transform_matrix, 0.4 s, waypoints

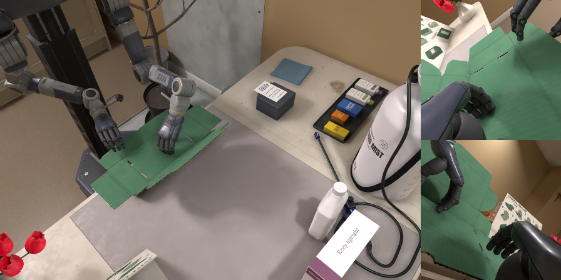R 358 -85 770, 62 -17 -77, 74 -19 64, 48, tips 15 15 124, 21 77 126, 4 78 125, -13 78 122, -28 80 109. L 500 50 767, 1 0 -100, -17 98 0, 46, tips 15 -16 124, 22 -77 125, 4 -77 125, -12 -78 122, -27 -80 109. Base. Camera 1198 -370 1719, -48 43 -76, 72 69 -6
right matrix: 0.254 0.741 0.622 0.358 0.967 -0.192 -0.166 -0.085 -0.004 0.643 -0.766 0.770; gripper: 0.048; thumb: 0.015 0.015 0.124; index: 0.021 0.077 0.126; middle: 0.004 0.078 0.125; ring: -0.013 0.078 0.122; little: -0.028 0.080 0.109
left matrix: -0.985 -0.174 0.006 0.500 -0.174 0.985 0.002 0.050 -0.006 0.001 -1.000 0.767; gripper: 0.046; thumb: 0.015 -0.016 0.124; index: 0.022 -0.077 0.125; middle: 0.004 -0.077 0.125; ring: -0.012 -0.078 0.122; little: -0.027 -0.080 0.109
base: 0.000 0.000 0.000

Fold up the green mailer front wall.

right matrix: 0.212 0.832 0.512 0.384 0.977 -0.178 -0.116 -0.086 -0.006 0.525 -0.851 0.807; gripper: 0.038; thumb: 0.016 0.018 0.124; ring: -0.012 0.078 0.122
left matrix: -0.984 -0.178 -0.001 0.499 -0.178 0.984 0.016 0.052 -0.002 0.015 -1.000 0.759; gripper: 0.049; thumb: 0.015 -0.015 0.125; index: 0.020 -0.080 0.126; middle: 0.003 -0.080 0.126
